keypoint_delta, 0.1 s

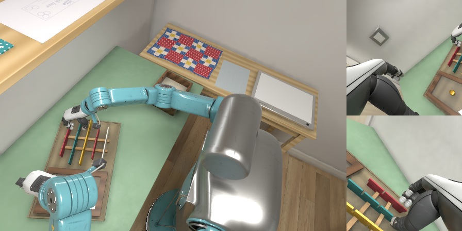R -240 853 482, 0 100 0, -100 0 2, 34, tips 15 21 125, 21 69 126, 4 71 125. L -190 623 154, 0 100 0, 94 0 -34, 96, tips 15 12 123, 21 -106 124, 4 -106 125. Base. Camera 1779, 16 81 56, 98 -19 0

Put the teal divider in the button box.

R489527492487500500513500498t501507499i500495499m500496499 L500500500 B500500500
